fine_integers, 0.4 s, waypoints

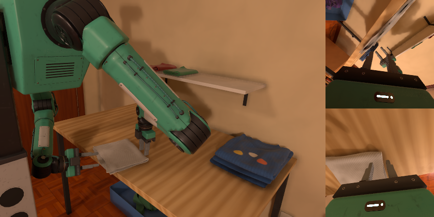R 400 -125 68, 3 9 -100, -22 -97 -9, 37. L 203 -26 53, 96 -21 -16, 25 52 81, 38. Base. Camera -215 -808 584, 69 65 -32, 69 -72 4
40020,-12488,6800,-30286,3418,-259,3746,20257,-2551,5349,9882,14598,5508,3813,0,0,0

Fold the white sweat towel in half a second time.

40002,-12558,5192,-30287,3366,-271,3746,19850,-5769,2154,12724,11833,9001,3813,-3,4,0
